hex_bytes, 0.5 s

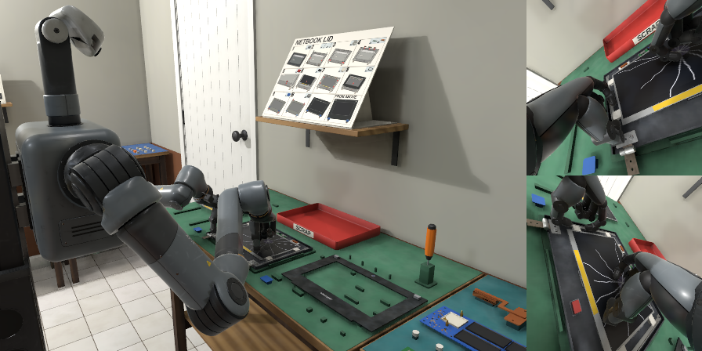R -16 493 1068, 1 100 4, 24 -4 97, 23, tips 17 19 107, 26 73 109, 6 43 75, -13 40 66. L -134 494 1190, 3 100 3, -72 4 -69, 16, tips 17 -24 108, 26 -68 109, 6 -44 75, -13 -40 66. Base. Camera 502, 0 25 97, 100 2 0

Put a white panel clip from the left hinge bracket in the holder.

7FC801859800800800C1880D80680F8008008008008008008008008008017FD809800800800E128027F37F47FB80B7FF80080E80380180080B800800800
